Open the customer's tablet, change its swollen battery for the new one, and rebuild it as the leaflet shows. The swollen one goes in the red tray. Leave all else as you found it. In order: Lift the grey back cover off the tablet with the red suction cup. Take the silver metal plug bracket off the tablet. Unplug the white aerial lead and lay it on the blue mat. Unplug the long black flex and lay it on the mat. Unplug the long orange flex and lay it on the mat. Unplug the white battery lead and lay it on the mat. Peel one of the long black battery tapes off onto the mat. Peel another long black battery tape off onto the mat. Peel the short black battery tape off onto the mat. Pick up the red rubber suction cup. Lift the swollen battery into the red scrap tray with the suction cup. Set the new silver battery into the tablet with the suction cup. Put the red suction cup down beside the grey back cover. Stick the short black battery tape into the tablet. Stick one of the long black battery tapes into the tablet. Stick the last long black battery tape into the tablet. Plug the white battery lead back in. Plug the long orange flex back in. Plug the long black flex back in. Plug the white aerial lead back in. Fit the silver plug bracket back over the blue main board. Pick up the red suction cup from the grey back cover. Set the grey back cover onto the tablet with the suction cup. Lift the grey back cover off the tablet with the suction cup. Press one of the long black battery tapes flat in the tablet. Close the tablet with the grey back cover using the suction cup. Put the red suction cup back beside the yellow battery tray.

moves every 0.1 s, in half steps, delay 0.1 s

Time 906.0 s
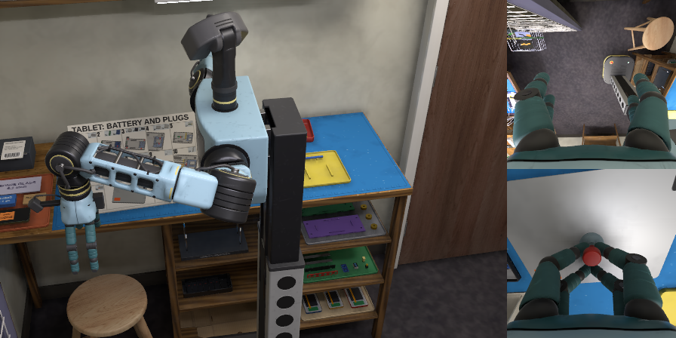C536 R466833757499600499598501522004t519490630i519511630m481504630r481494630e475708728 L421720488499600502484498599112t519566631i519434631m481434631r481566631e492687487

Ri498467478
Ri498467478
Ri498467478
R503500500i498467478
R503502500i498467478
R503504500i498467478
R500504500i498467478
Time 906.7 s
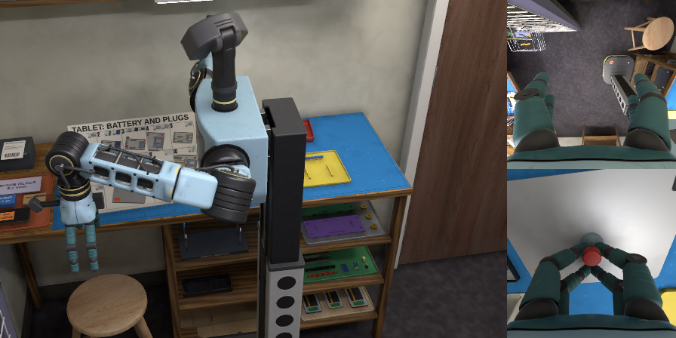C536 R466834757499600499598501522004t519490630i519511630m481504630r481494630e475709728 L421720488499600502484498599112t519566631i519434631m481434631r481566631e492687487

R500504500i498467478
R500504500i498467478
R501504498i498467478
R501504498i498467478
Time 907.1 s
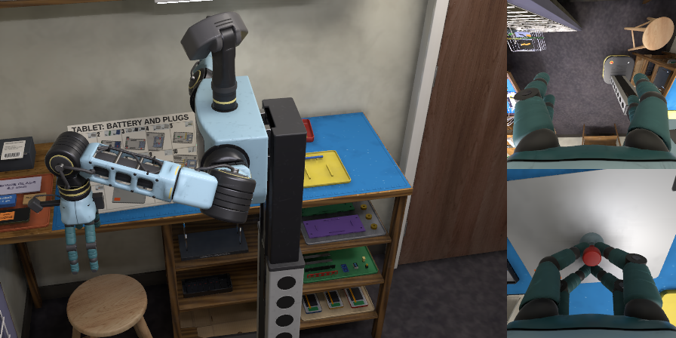C536 R465834757499600499598501522004t519490630i519511630m481504630r481494630e475710728 L421720488499600502484498599112t519566631i519434631m481434631r481566631e492687487

R503504500i498467478
R503504500i498467478
R503504500i498467478
R501506498i498467478
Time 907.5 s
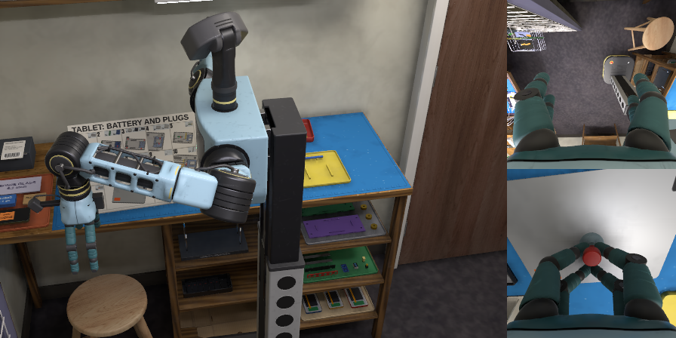C536 R466835757499600499598501522004t519490630i519511630m481504630r481494630e475710728 L421720488499600502484498599112t519566631i519434631m481434631r481566631e492687487

Ri498467478
R501498498i498467478
Ri498467478
Ri498467478
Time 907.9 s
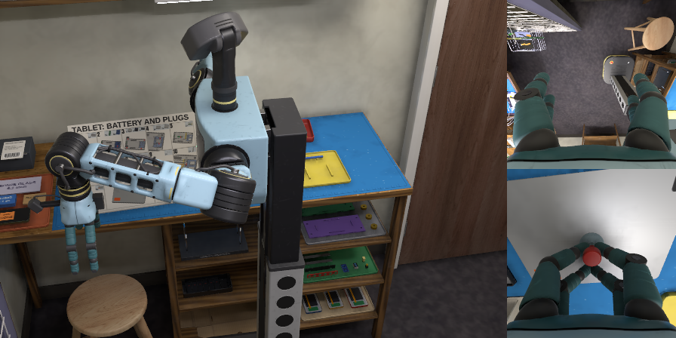C536 R466835757499600499598501522004t519491630i519511630m481504630r481494630e475711729 L421720488499600502484498599112t519566631i519434631m481434631r481566631e492687487

Ri498467478
Ri498467478
Ri498467478
Ri498467478
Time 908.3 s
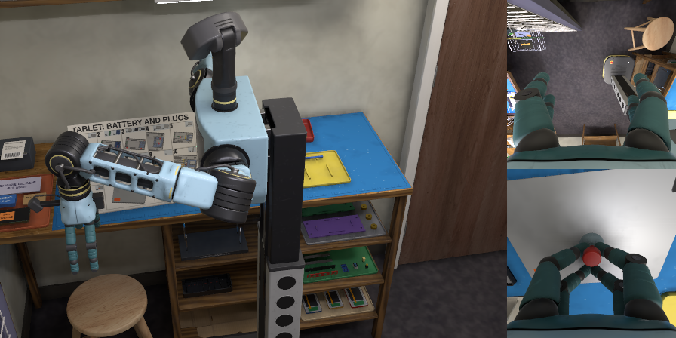C536 R466835757499600499598501522004t519491630i519511630m481504630r481494630e475710729 L421720488499600502484498599112t519566631i519434631m481434631r481566631e492687487

Ri498467478
Rt500521488i498470481m500470478r500530478
R500500500t500510496i499485493m500485492r500515492
Rt500499500i500501500m500501500r500499500
Rt500497500i500502500m500503500r500497500
Rt500496500i500504500m500504500r500496500
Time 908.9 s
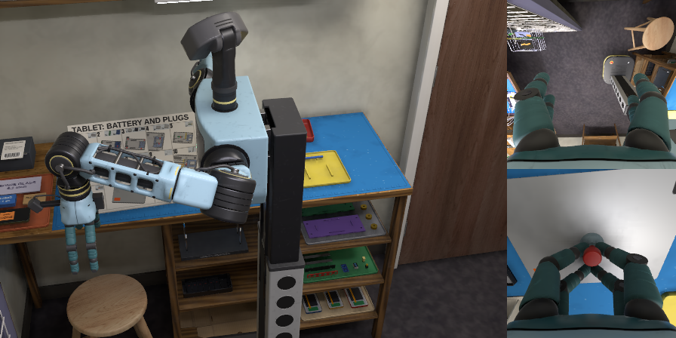C536 R466835757499600499598501522010t519488630i519514630m481506630r481491631e475711729 L421720488499600502484498599112t519566631i519434631m481434631r481566631e492687487

Rt500487500i500513500m500517500r500485500
Rt500480501i500522500m500523501r500479501
R501500498t500485501i500515501m500521501
Ri500507500r500489500
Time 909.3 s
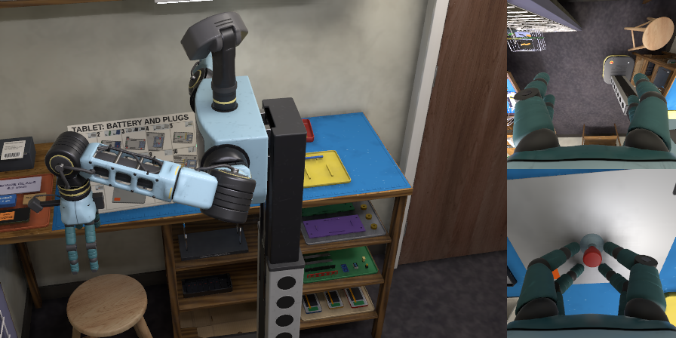C536 R466836757499600499598501522043t519471631i519530631m481525631r481474631e475711729 L421720488499600502484498599112t519566631i519434631m481434631r481566631e492687487

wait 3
Rr500499500
hold
hold
R501478498
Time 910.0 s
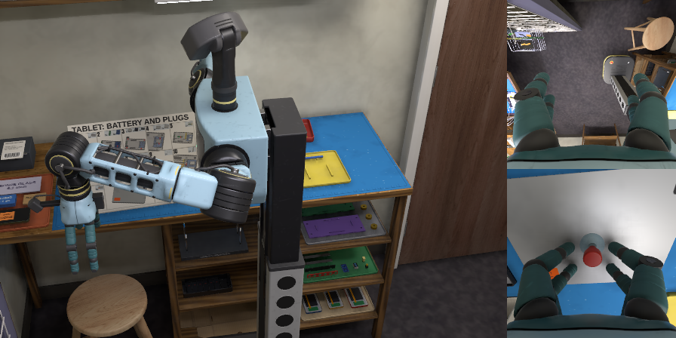C536 R466836757499600499598501522045t519469631i519531631m481531631r481469631e475711729 L421720488499600502484498599112t519566631i519434631m481434631r481566631e492687487

R500456500
R494436498500502500500
R486432495499506502500
R470442490499518502500
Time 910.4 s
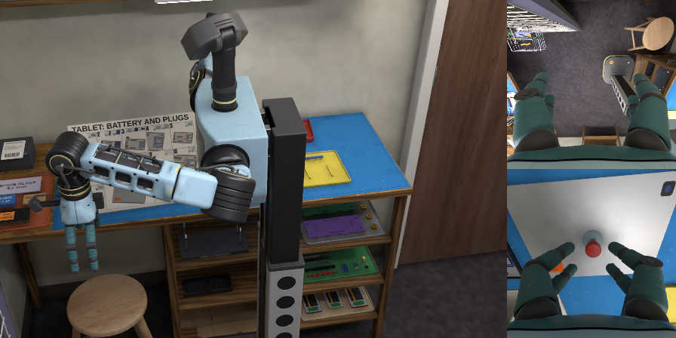C536 R465827757499600499598501521045t519469631i519531631m481531631r481469631e475703727 L421720488499600502484498599112t519566631i519434631m481434631r481566631e492687487

R453456486499530502500
R438470482500540500500
R429478481500544500500
R426482478500544500500
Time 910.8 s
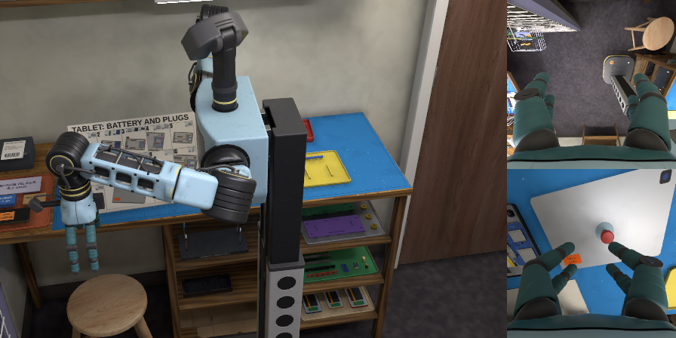C536 R454821755498600500600502498045t519469631i519531631m481531631r481469631e469697725 L421720488499600502484498599112t519566631i519434631m481434631r481566631e492687487

R424482477499544502500
R425482475499544502500
R425484475499544502500
R425484475500544500500
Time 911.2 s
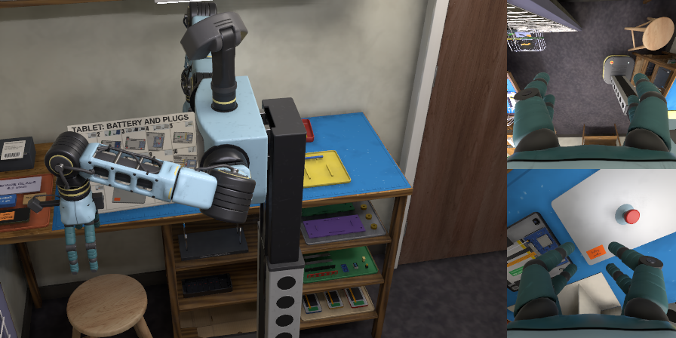C536 R442818752498600500596502473045t519469631i519531631m481531631r481469631e460694723 L421720488499600502484498599112t519566631i519434631m481434631r481566631e492687487

R427486477500544500500
R427488477499544502500
R430492476499544502500
R430494476499544502500
